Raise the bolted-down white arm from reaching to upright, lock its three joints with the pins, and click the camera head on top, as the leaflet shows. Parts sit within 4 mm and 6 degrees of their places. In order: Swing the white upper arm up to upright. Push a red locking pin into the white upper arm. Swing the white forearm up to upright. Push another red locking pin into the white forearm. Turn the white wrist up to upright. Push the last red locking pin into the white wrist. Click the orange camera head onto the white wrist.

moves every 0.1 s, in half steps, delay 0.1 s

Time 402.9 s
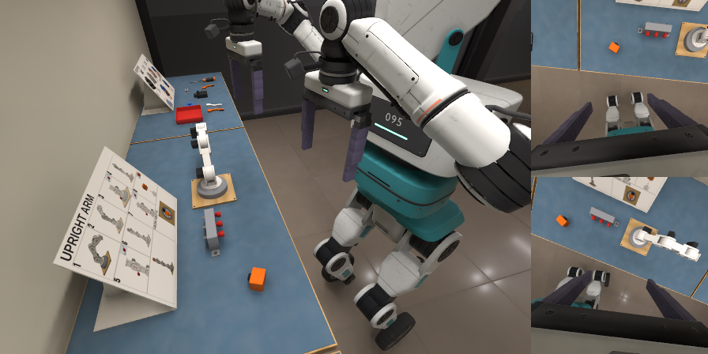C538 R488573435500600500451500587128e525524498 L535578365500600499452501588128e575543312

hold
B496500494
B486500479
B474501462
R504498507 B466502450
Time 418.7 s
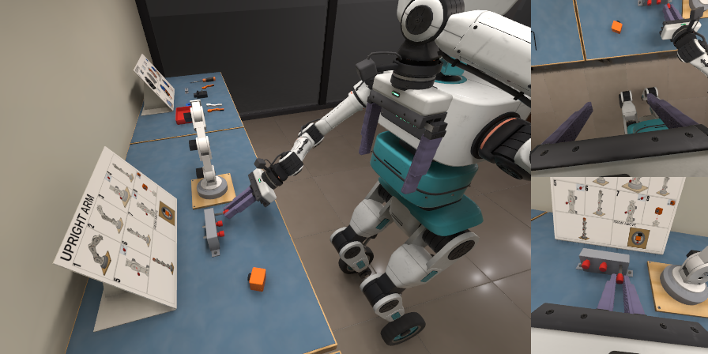C538 R469650399421557479475500597016e547627484 L564578356500600499472501596128e608533301

R536496550
R516492569
R501490584
R494488592e514476589
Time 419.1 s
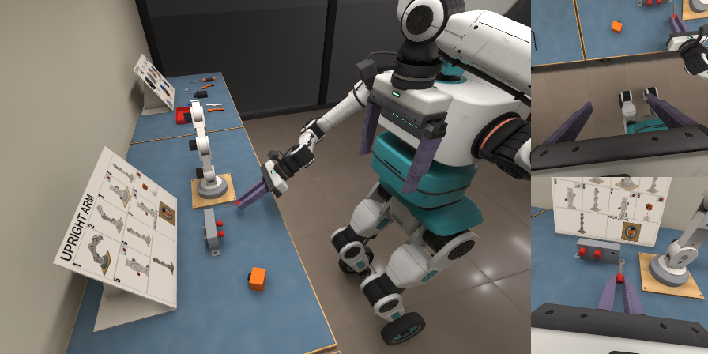C538 R476649410421557480475500597016e551628494 L564578356500600499472501596128e608533301

R492486593e516466590
R492486593e521464585
R491486589e523462579
R487488582e522460569
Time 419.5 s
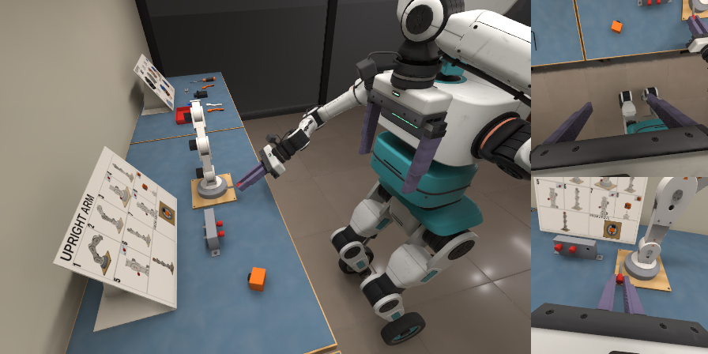C538 R474646431421558479475500597016e554621514 L564578356500600499472501596128e608533301

R477490560e514466546
R471494535
R473496515
R479498502
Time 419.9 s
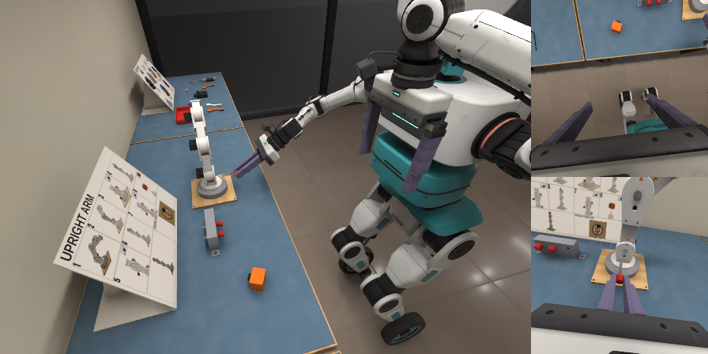C538 R469643445421558480475500597016e557613525 L564578356500600499472501596128e608533301

hold
R497500497
hold
R500500500
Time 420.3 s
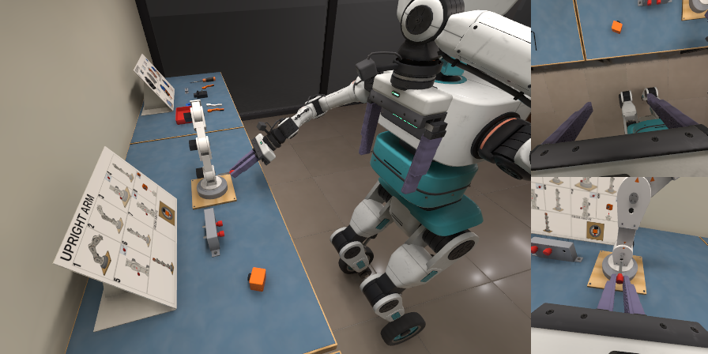C538 R467643444421558480475500597016e556614524 L564578356500600499472501596128e608533301

hold
R496500501
R492502500
R490502497
R490500497
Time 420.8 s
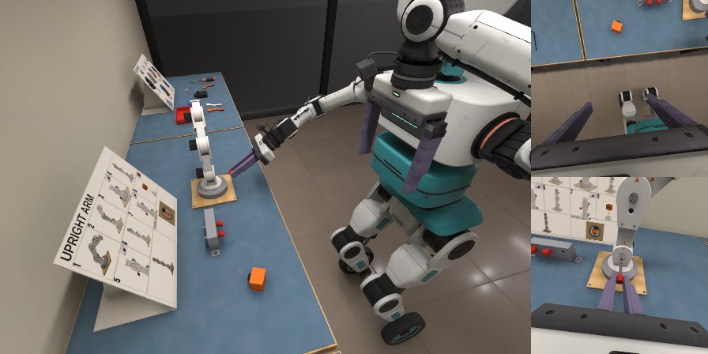C538 R466644444421558480475500597016e556614523 L564578356500600499472501596128e608533301

R490500497
R488500497
R488500497
R488500497
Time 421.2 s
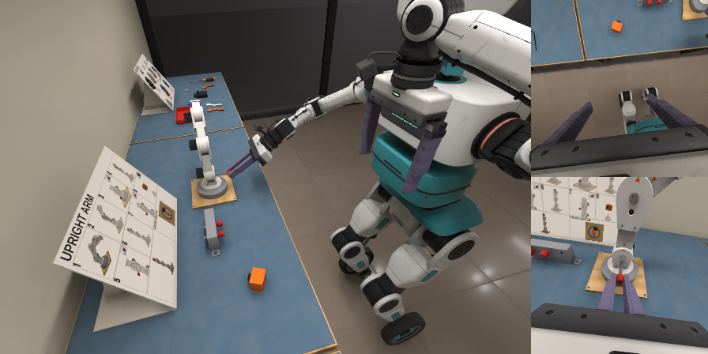C538 R463644443421558480475499597016e555614521 L564578356500600499472501596128e608533301

R492500498
hold
hold
R494500498
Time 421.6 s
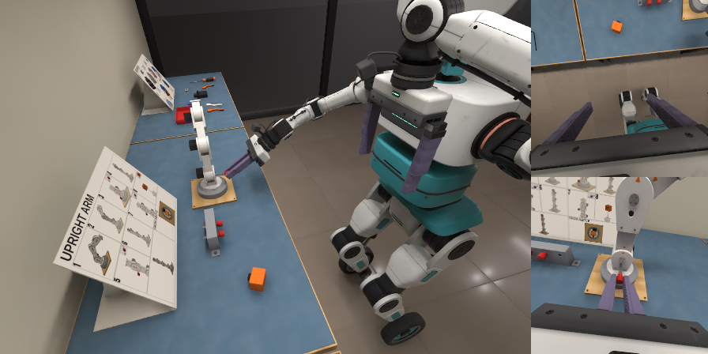C538 R462644443421558480475499597016e554615521 L564578356500600499472501596128e608533301

R487498496
R479498494
R475498493
R475498493
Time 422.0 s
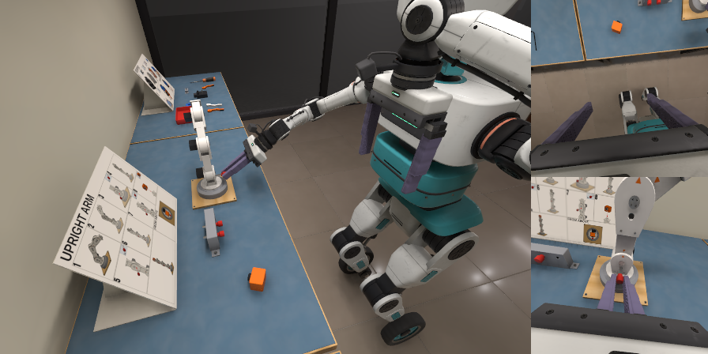C538 R458644442421558480475500597016e552615518 L563578356500600499472501596128e608533301

R474498495
R478498496
R482498497
R488498499
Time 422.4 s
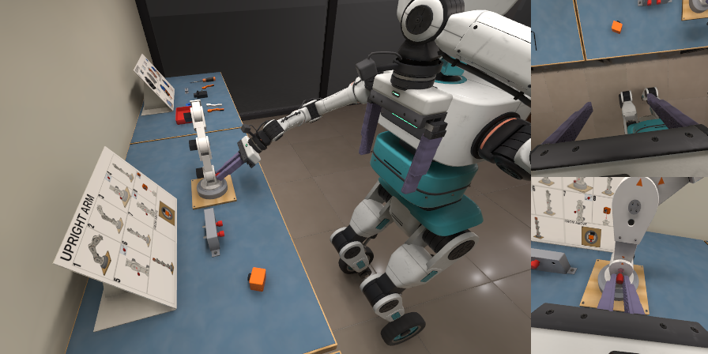C538 R454644441421558480475500597016e550615516 L564578356500600499472501596128e608533301

hold
hold
R494496500
R499496502499500502515
R500496500499500502514
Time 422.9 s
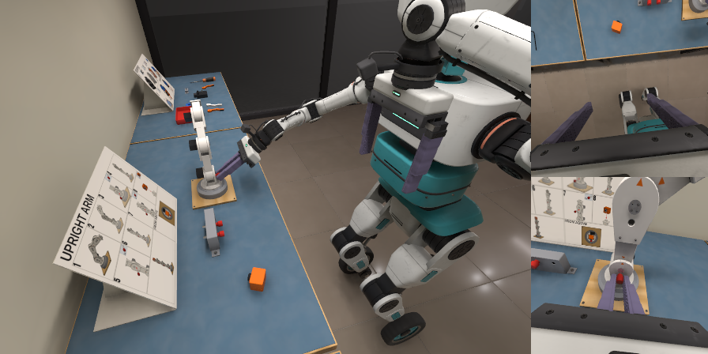C538 R454644441421558480475500597016e550615516 L564578356500600499472501596128e608533301

hold
hold
hold
hold
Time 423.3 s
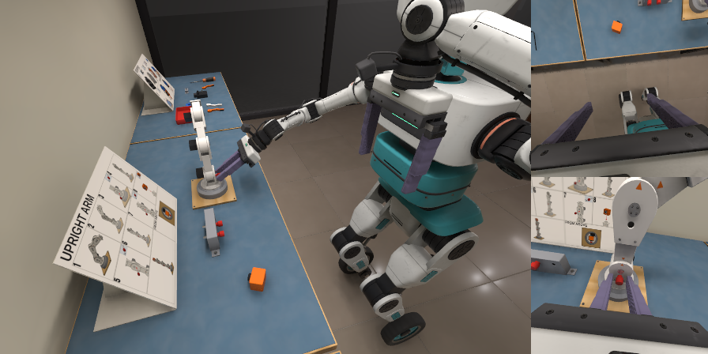C538 R454643441421558480475500597030e550615516 L564578356500600499472501596128e608533301

R503502503
R513502504
R527502508500500500504
R537494510496500499500
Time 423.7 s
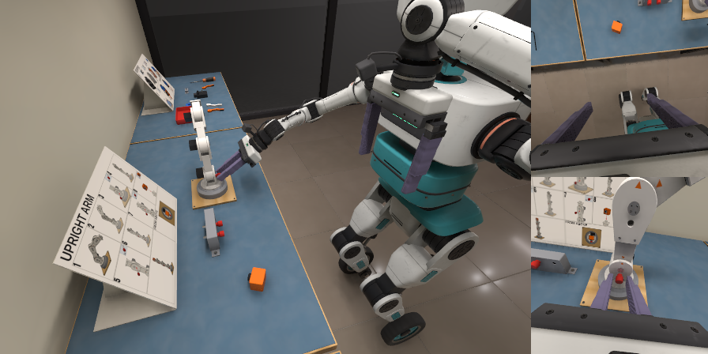C538 R456643441421558479475500597030e552615518 L563578356500600499472501596128e608533301

R540482513490500497508e519484537
R528464512483500495500e514474539
R510448509474500495504e511470534
R498438508469500493500
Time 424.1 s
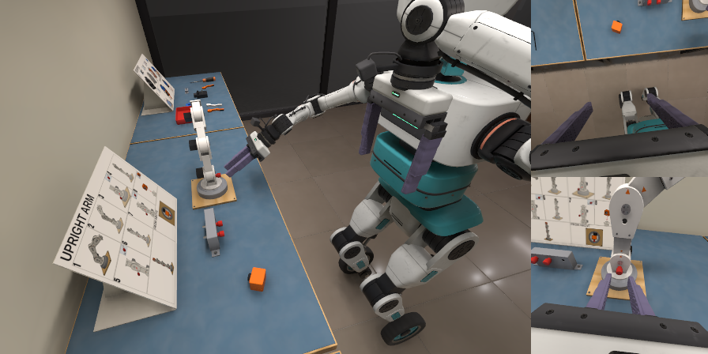C538 R463639444422557475475507596038e555612524 L564578356500600499472501596128e608533301

R493436509467500491504
R491434508467500491500
R491432508467500493504
R492430506465500492500
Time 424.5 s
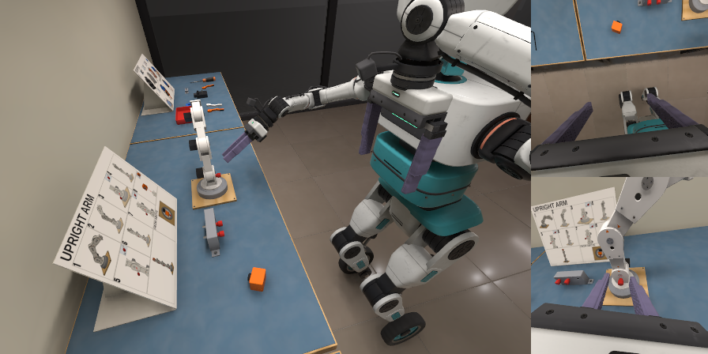C538 R462623446426554460477535591050e557604531 L563578356500600499472501596128e608533301

R492432506467498491500
R492434506469498493500
R488436505469500493500
R477452502477500493500
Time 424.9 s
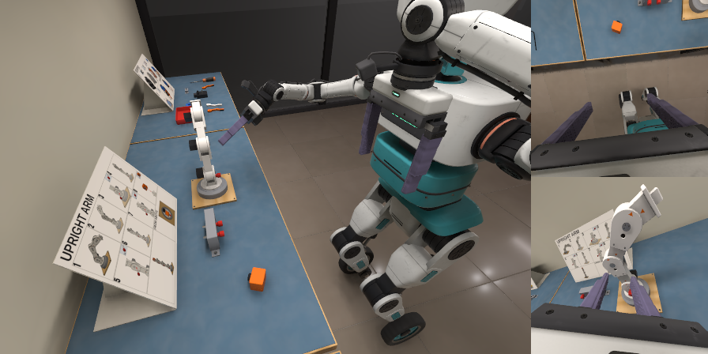C538 R460608447429547447479559578050e558599534 L564578356500600499472501596128e608533301

R464468496485500496505
R455484491
R453496489
R463500490
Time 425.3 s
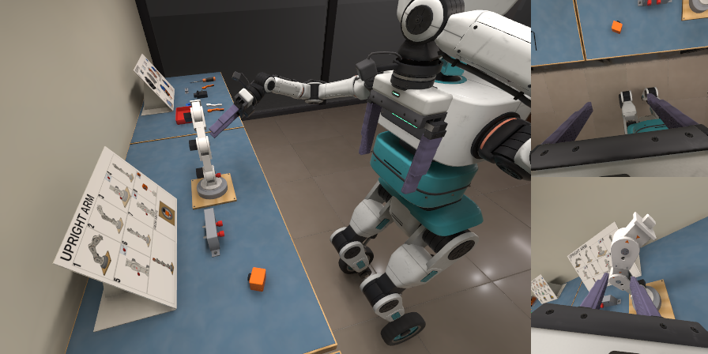C538 R453602446431543442481567572054e554601530 L563578356500600499472501596128e608533301

R477500493499500502497
R490502497
hold
hold
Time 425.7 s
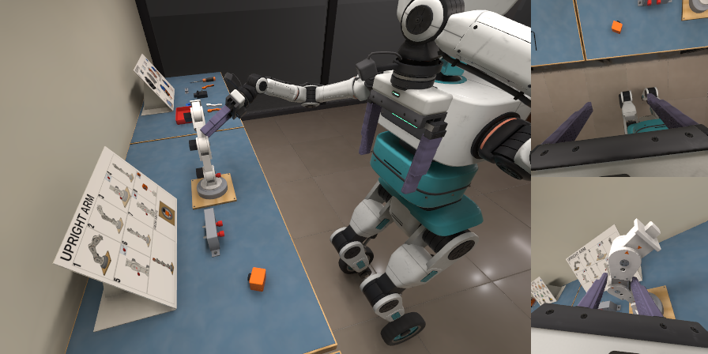C538 R447602445431543442481567572053e550602526 L564578356500600499472501596128e608533301

R500500500500500500460
R500498500500500500460
R500498500500500500490
R500498500500500500490
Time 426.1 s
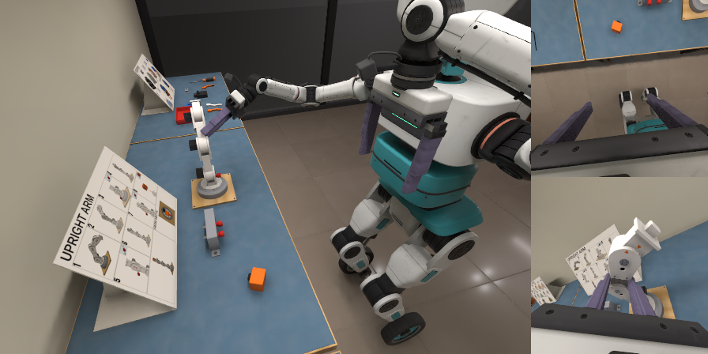C538 R447602445431543442481567572040e550602526 L564578356500600499472501596128e608533301

R500498500500500500490
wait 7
R498496499
hold
hold
R500496500506502502500
R500496500512502503500
R501494496521500506500
R502494494529500506500
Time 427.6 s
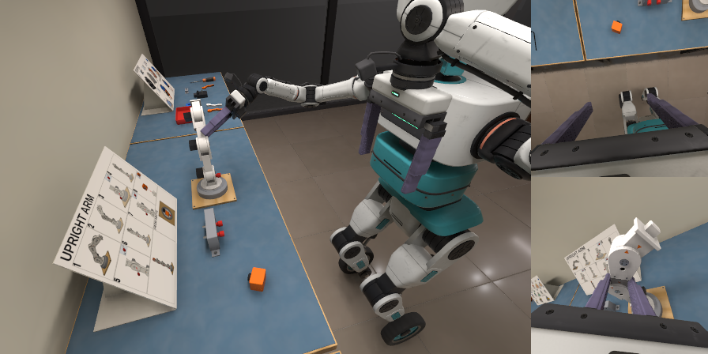C538 R447602444430545444480563575040e548601525 L563578356500600499472501596128e608533301

R502494492533500507500
R503494490535500510500
R503494490535500510500
R502496492535500508500
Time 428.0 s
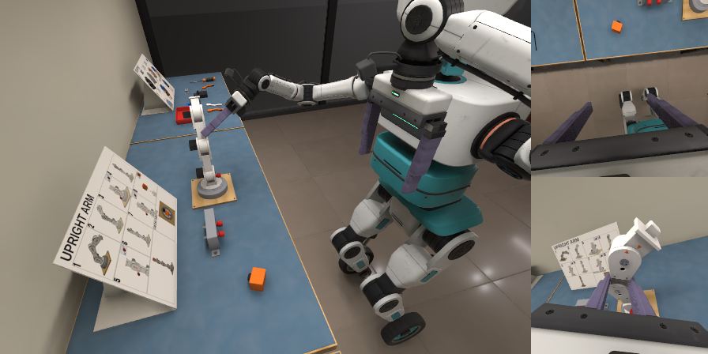C538 R447601443427552455477543587040e545598522 L563578356500600499472501596128e608533301

R502496492535500508500
R502496492533500509500
R502498492533500509500
R502498492531500509500
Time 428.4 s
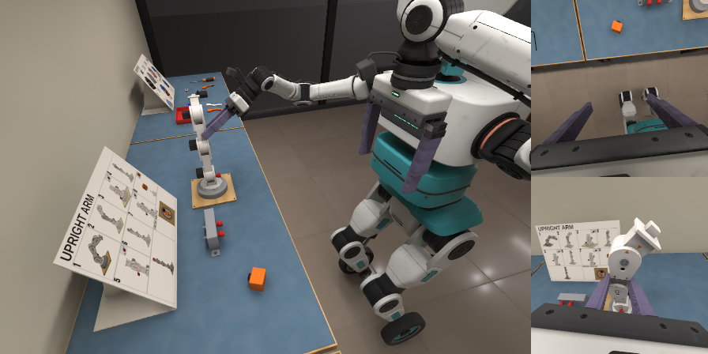C538 R448600441424557469475518595040e540596516 L563578356500600499472501596128e608533301

R502498494523500507500
R503498497515500504500
hold
R502498501504500501500
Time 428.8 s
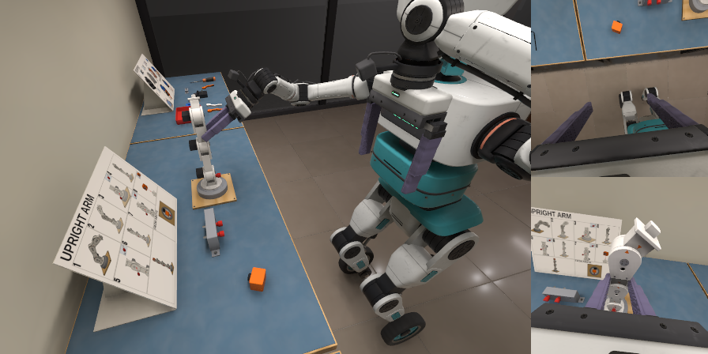C538 R448600440421557479475500597040e537594512 L563578356500600499472501596128e608533301

hold
hold
R502498501502500501514
hold
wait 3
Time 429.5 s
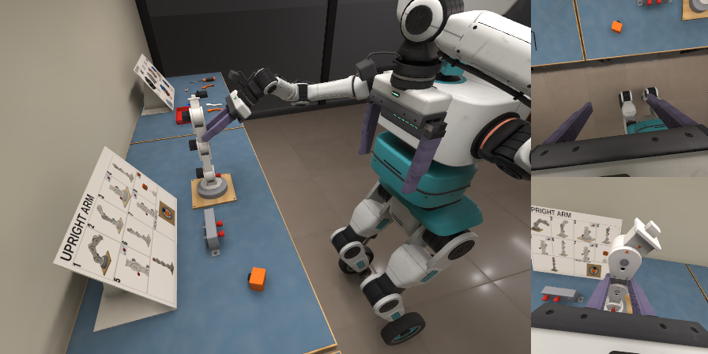C538 R448600440421557480475499597046e537594512 L563578356500600499472501596128e608533301

hold
R506500502
R518500503
R536502506e511498520
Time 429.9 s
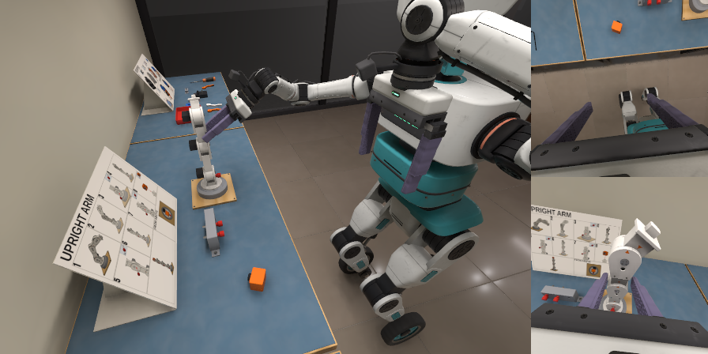C538 R450599440421557480475499597054e537594513 L563578356500600499472501596128e608533301

R555506505500500500503e515496527
R558518494500500500495
R549536473
R535552452501500498488
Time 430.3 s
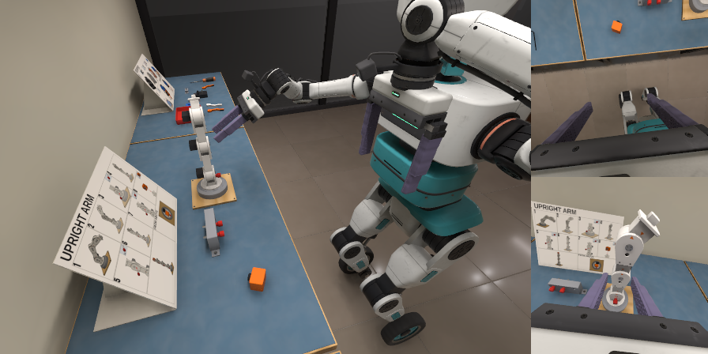C538 R460601440420557480475499597057e540594517 L564578356500600499472501596128e608533301

R523564436
R517568428500500500497
R515570425
R515570425500500500497
